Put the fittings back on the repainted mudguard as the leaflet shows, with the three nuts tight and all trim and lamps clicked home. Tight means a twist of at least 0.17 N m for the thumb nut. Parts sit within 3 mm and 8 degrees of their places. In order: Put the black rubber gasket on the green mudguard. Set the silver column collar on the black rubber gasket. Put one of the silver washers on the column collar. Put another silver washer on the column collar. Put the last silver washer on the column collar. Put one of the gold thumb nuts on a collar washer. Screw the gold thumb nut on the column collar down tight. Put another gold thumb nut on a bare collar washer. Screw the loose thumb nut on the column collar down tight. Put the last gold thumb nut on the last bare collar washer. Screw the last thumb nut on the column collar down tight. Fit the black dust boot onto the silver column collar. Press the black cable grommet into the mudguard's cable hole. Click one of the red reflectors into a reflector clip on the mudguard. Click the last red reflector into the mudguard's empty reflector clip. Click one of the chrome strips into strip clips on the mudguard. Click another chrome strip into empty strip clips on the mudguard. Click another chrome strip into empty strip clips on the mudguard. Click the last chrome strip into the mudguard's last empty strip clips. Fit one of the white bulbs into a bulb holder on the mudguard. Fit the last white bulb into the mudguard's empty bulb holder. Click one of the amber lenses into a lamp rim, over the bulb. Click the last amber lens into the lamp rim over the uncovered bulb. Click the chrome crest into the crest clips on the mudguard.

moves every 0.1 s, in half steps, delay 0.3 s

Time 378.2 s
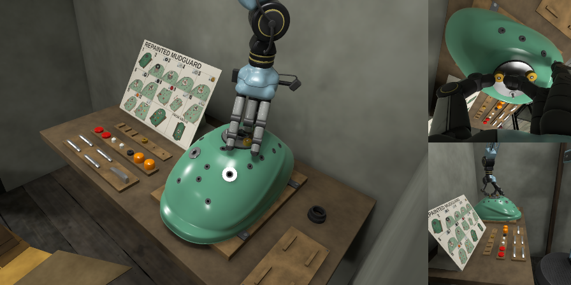C535 R533606420500600500465500406014t500480658i530609669m500517660r470615665e456450411

Rt500510494i500495503m500485492r500493504
R500504500t500511494i500495502m500484492r500492504
Ri500495502
Rt500507496i500498501m500489495r500498501
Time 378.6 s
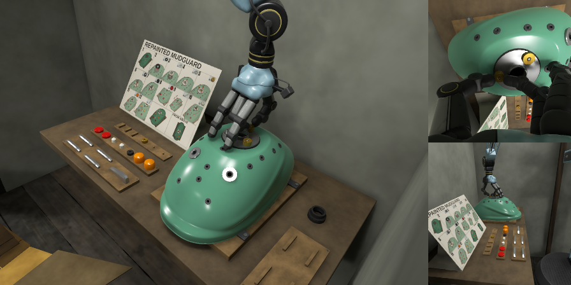C535 R533606420500600500422500438014t500480658i530604672m500517660r470607670e448458419

R500504500498502500500t500502499i500502499m500497499r500503499
Rt500499500i500504499m500501500r500505498
R498504500500498500500i500503499
R498504498500484500500t500498500m500501500e512488489
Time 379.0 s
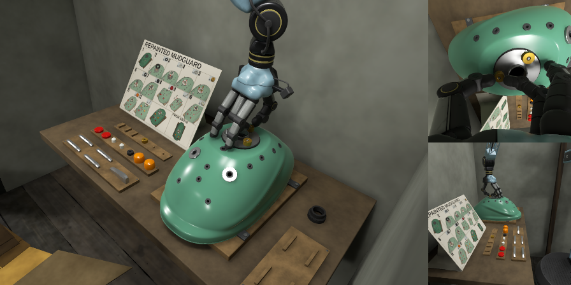C535 R533606420500600500421500438014t500480658i530598674m500517660r470599674e448458419

R500502498500450500500t500498500m500502500e533470472
R502502498500422500500t500497500
R502500498500412500500t500499500i500506496m500502501r500506496
R500500500500410502500i500512492r500511493
